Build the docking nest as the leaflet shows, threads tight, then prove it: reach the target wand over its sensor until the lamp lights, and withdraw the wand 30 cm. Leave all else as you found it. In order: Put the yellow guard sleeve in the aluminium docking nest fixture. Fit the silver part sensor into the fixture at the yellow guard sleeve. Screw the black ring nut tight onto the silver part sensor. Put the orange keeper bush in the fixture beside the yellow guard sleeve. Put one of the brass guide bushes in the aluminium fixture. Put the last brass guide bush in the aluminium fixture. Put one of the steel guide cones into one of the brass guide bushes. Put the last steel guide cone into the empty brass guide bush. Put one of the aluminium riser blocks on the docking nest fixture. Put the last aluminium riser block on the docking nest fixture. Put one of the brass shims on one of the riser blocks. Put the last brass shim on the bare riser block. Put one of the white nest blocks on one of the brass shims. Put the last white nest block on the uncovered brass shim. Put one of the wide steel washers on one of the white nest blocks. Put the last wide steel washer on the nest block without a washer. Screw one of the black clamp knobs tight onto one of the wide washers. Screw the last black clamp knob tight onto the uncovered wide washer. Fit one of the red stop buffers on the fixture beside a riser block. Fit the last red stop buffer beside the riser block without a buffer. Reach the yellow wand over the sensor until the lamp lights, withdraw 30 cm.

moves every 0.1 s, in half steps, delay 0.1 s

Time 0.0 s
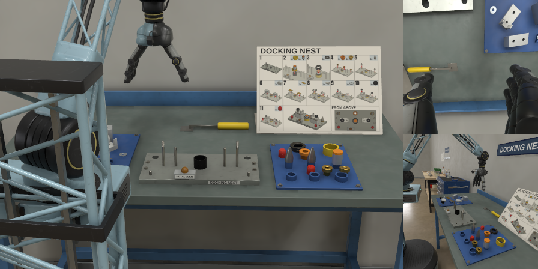C524 R466638683500600500401500514152t500408676i530590678m500590678r470590678e457519579

hold
B495500500
B482500500
B467500500
B460500500
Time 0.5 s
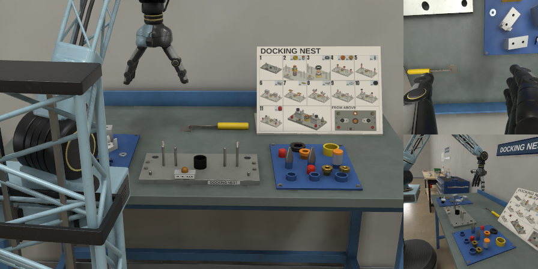C524 R465639677500600500401500514152t500408676i530590678m500590678r470590678e456519573

B465500500
B479500500
hold
hold
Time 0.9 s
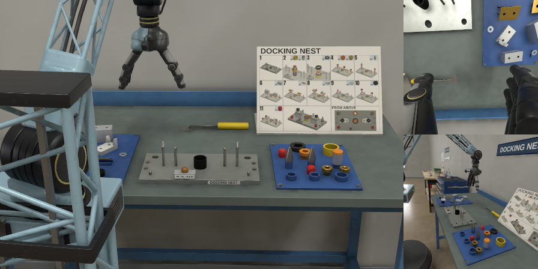C524 R464638667500600500401500514152t500408676i530590678m500590678r470590678e455519564

hold
hold
hold
hold
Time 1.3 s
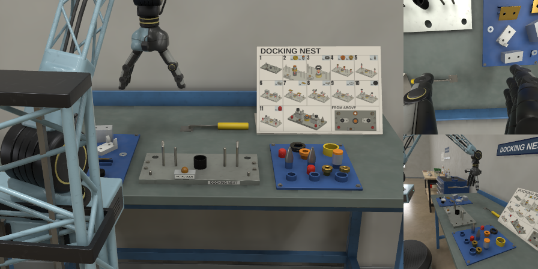C524 R464638667500600500401500514152t500408676i530590678m500590678r470590678e455519563

Ri500501500r500501500
Ri500508497r500508497
Ri500517491r500517491
Ri500528483r500528483
Ri500524485r500524485
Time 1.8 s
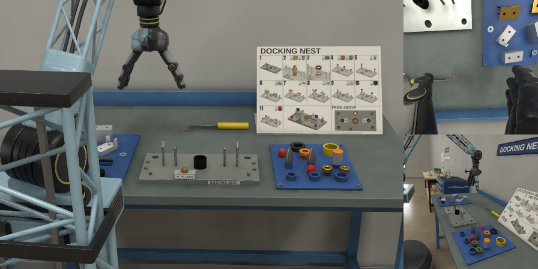C524 R464638667500600500401500514152t500408676i530597676m500590678r470597676e455519563

Ri500518487r500518487
Ri500509492r500509492
hold
hold
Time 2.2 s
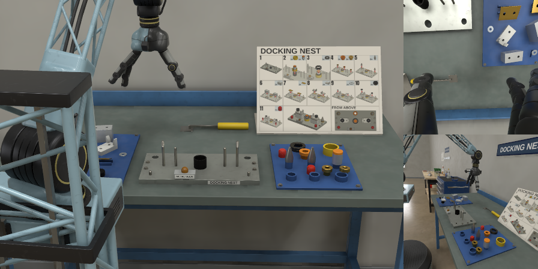C524 R464638667500600500401500514152t500407676i530622659m500590678r470622659e455519563

R520502496500504500500t500503500m500498500
R543506490500508500500t500506500m500494500
R576512484500514500500t500509500m500491500
R595516480500518500500t500510500m500490500
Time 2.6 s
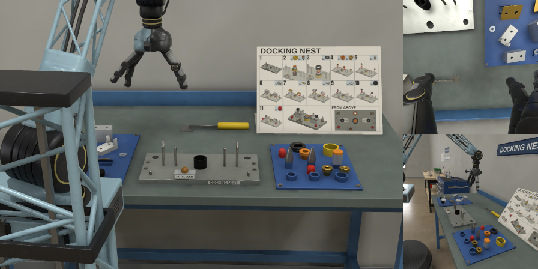C524 R468639666500600500401500516152t500410676i530624657m500588678r470624657e456519563

R608518478500522500500t500510499m500490499
R612520476500522500500t500509499m500490499
R612520476500522500500t500507500m500489500
R612520476500522500500t500506500m500489500
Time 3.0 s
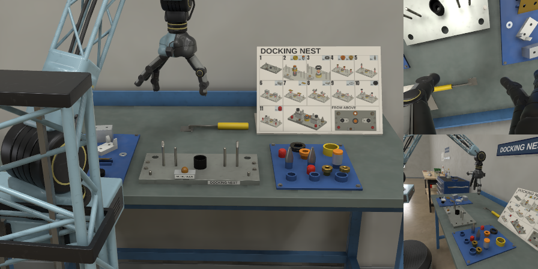C524 R491643661500600500405500531126t500423676i530625656m500573678r470625656e465522562

R612520476501522499500t500506500m500489500
R613520475501522499500t500507500m500489500
R610522475500522500500t500508500m500489500
R613522475499524499500t500508499m500488500
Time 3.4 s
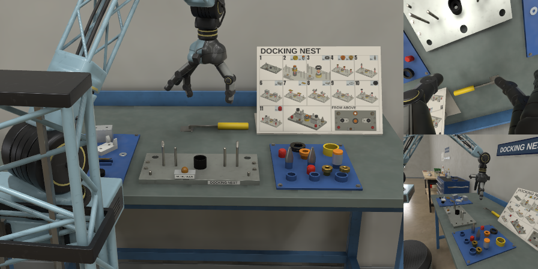C524 R510646657500600500410500544109t500429676i530625656m500561678r470625656e471524563

R610522475499522499500t500509500m500488500
R612520476501522499500t500509500m500488500
R612522476501522499500t500509500m500495500
R612524476501522499500t500509500m500495500
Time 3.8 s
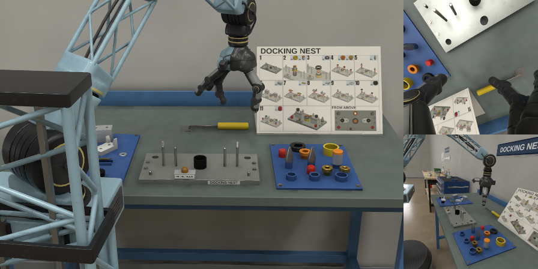C524 R533651652500600500418500558086t500438676i530625656m500548678r470625656e481530564

R610524475500522497500t500509500m500496500
R610524475501522499500t500509500
R612524477500522500500t500510500m500498500
R611528478500522500500t500503499i500499501m500494499r500499501
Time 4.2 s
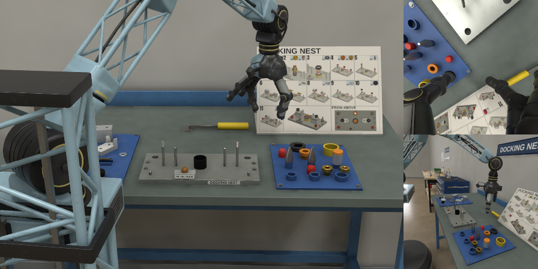C524 R556655648500600500428500570071t500448676i530625656m500542678r470625656e491538565

R609528477500522497500t500512498i500497503m500479495r500497503
R609528477500522497500t500502500i500500501m500501500r500500501
R610530475501522499500t500502500m500503501
R609536477501520499500t500500501m500512503
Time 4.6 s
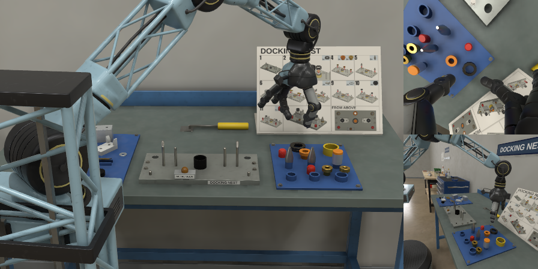C524 R578661643500600499440500580050t500457675i530623658m500530676r470623658e502550567

R599536479501520499500
R583538482501516499500m500503500
R553540488500510497500
R525538493500506497500
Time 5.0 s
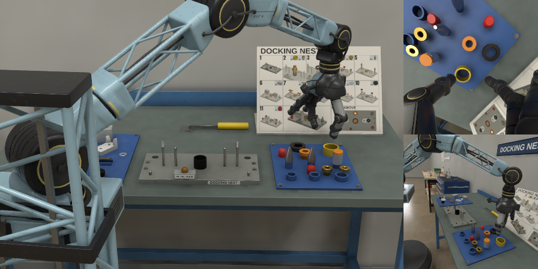C524 R598668639499600500451500587061t500456676i530624657m500541678r470624657e514565568

R504522501
hold
hold
R499498499
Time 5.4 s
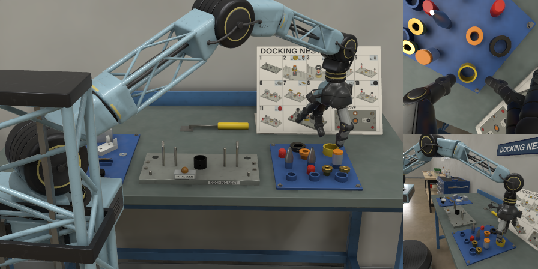C524 R601673638500600500454500589061t500456676i530624657m500541678r470624657e516569569

hold
R501500496t500501500m500499500
R504498490500498500500t500505499i500499501m500493499r500499501
R505508488t500501500i500500499m500499500r500500499
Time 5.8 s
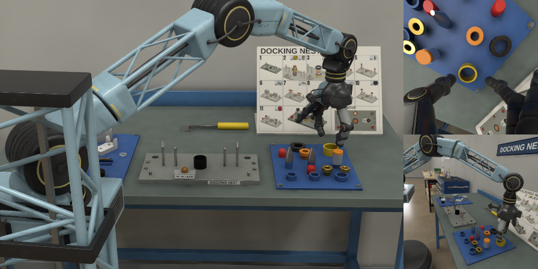C524 R601673638501600500454500589061t500457676i530624657m500541678r470624657e516569569

R502528491t500504500i500499500m500495500r500499500
R500544497t500499500i500501499m500502500r500501499
R500544500i500505496m500501500r500505496
R500528500500500500500t500499500i500505496r500505496
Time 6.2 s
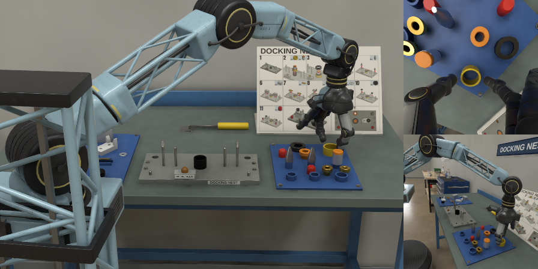C524 R602678636500600500453500588054t500459676i530620661m500537678r470620661e517570568

R499514501
hold
hold
Rt500503500m500497500
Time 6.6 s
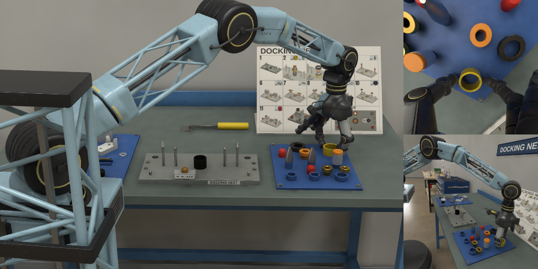C524 R602682637500600500453500588057t500458676i530623658m500539678r470623658e518572569

Rt500507500m500494500
Rt500510500m500490500
Rt500508500m500494500
Rt500504499i500500499m500495499r500500499
Rt500507498i500497502m500488497r500497502
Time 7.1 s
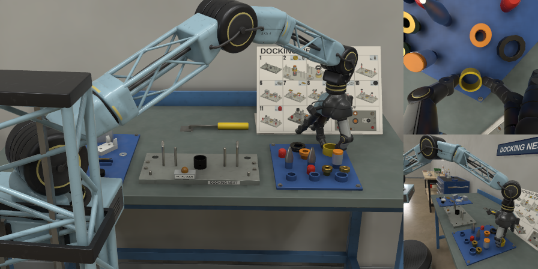C524 R602682637500600500453500588044t500465676i530623658m500533678r470623658e517572569

Rt500512497i500494505m500480494r500494505
Rt500512497i500493505m500480494r500493505
Rt500514496i500494504m500479494r500494504
Ri500496503r500496503
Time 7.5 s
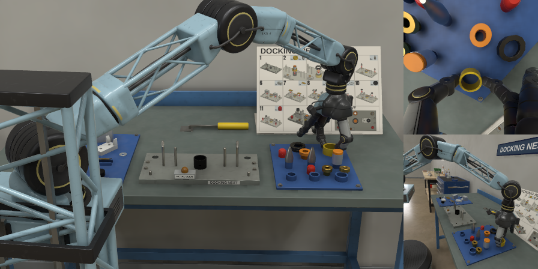C524 R602682637500600500453500588041t500466676i530614666m500531677r470614666e517572569

Ri500499501r500499501
hold
hold
R500482500
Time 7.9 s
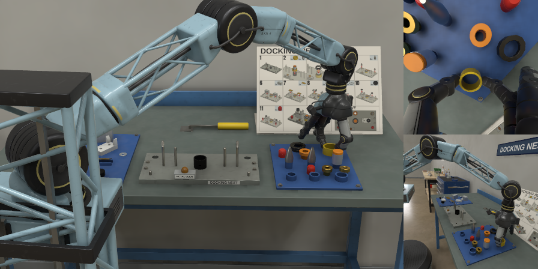C524 R602682637500600500453500588041t500466675i530608670m500531677r470608670e517572569

R499462499
R496444499
R486440495
R460442491
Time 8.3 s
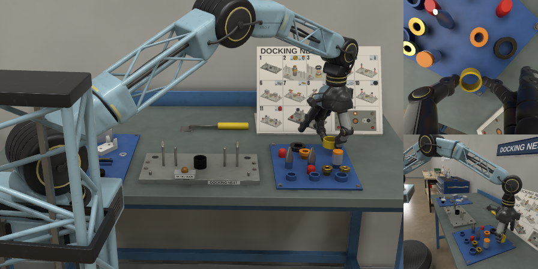C524 R602674636500600500453500588041t500466675i530609670m500531677r470609670e516569568

R430448483
R405456477
R397462475
R392466474
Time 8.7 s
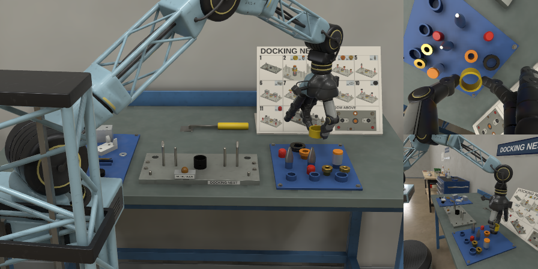C524 R587665633501600500453500588041t500466675i530609670m500531677r470609670e508553564

R391468472
R391474472
R389478474
R389480474
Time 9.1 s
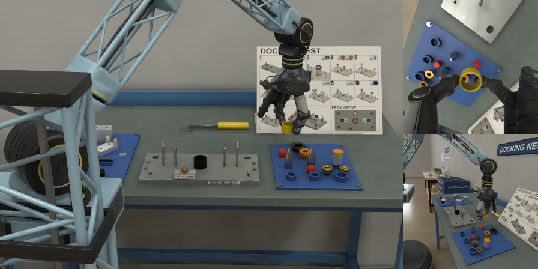C524 R562658627501600500453500588041t500466675i530609670m500531677r470609670e490532556

R388482473
R388486473
R388490473
R388494473
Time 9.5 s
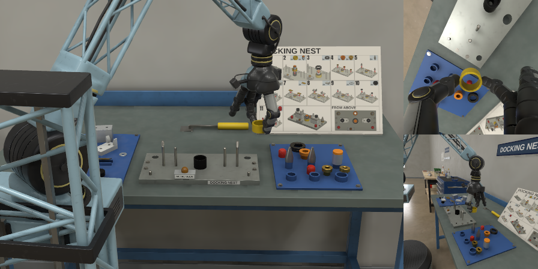C524 R543656622501600500453500588041t500466675i530609670m500531677r470609670e480523552

R388498473
R388506473
R389514474
R397526475
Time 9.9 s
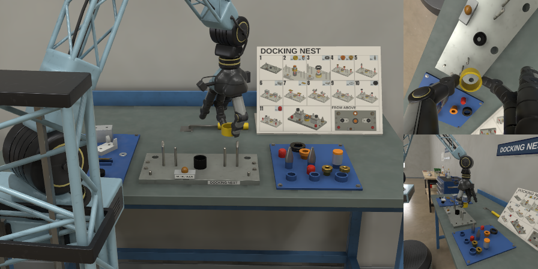C524 R517657616501600500453500588041t500466675i530609670m500531677r470609670e465513545

R408536477
R430546483
R454550489
R477550493
